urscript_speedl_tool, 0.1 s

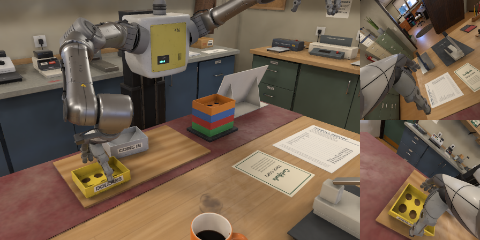R -226 451 657, 0 100 0, -63 0 78, 104, tips 8 -14 131, 25 117 133, 7 117 133, -11 117 129. L 413 51 953, 0 100 0, -67 0 75, 104, tips 9 10 133, 25 -112 135, 6 -113 135, -11 -113 131. Camera 505, 0 42 91, 100 -1 0

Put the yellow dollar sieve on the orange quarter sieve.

speedl(in_tool([0.004, -0.008, 0.049, 0.00, 0.00, 0.00]), a=5) # right
rq_move(0) # right
set_thumb([0.010, 0.030, 0.010]) # right
set_index([0.000, -0.040, 0.010]) # right
set_middle([0.000, -0.030, 0.000]) # right
set_ring([0.000, -0.030, 0.000]) # right
speedl(in_tool([0.000, 0.000, 0.000, 0.00, 0.00, 0.00]), a=5) # left
rq_move(0) # left
set_thumb([0.000, 0.000, 0.000]) # left
set_index([0.000, 0.000, 0.000]) # left
set_middle([0.000, 0.000, 0.000]) # left
set_ring([0.000, 0.000, 0.000]) # left
